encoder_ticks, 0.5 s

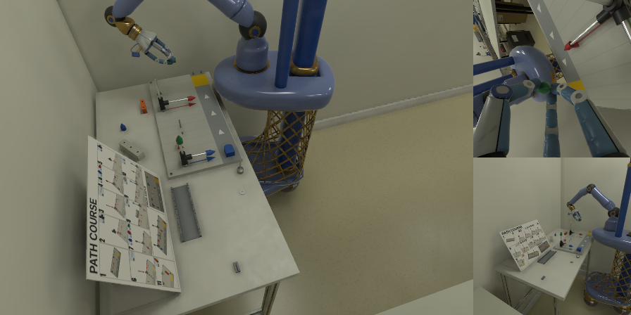R joints -10 42 -7 87 14 101 46, 397 78 195, -75 13 -64, 40 -69 -61, 11, tips 0 -29 146, 6 1 147, -5 1 147. Torso joints 562. Base. Camera 78 1161 868, 3 -64 -77, -100 -4 -1
1935,2526,1963,3034,2212,3199,2571,11,0,-29,146,6,1,147,-5,1,147,562,0,0,2048

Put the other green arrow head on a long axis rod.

1959,2599,1821,2989,2377,3193,3014,15,0,-17,142,-12,-7,136,13,-7,135,562,0,0,2048
